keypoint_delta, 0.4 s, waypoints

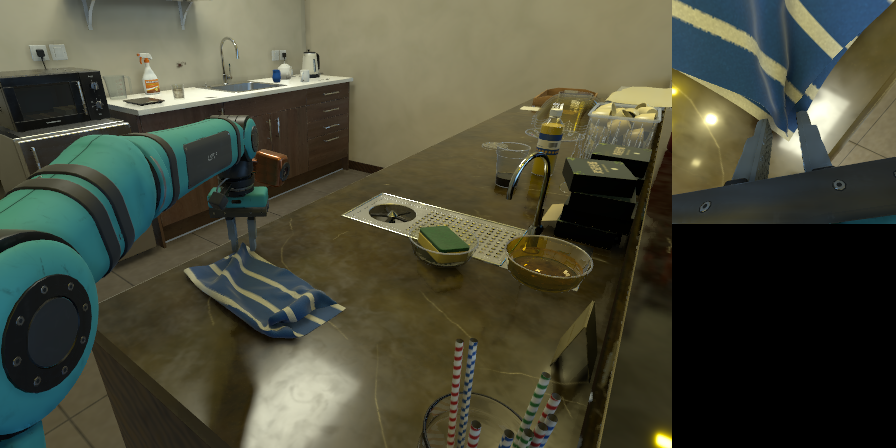R -193 406 741, 0 100 0, -100 0 -4, 26. Camera 424, 0 44 90, 100 0 0

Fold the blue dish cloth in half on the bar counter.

R500496500495499501504499501
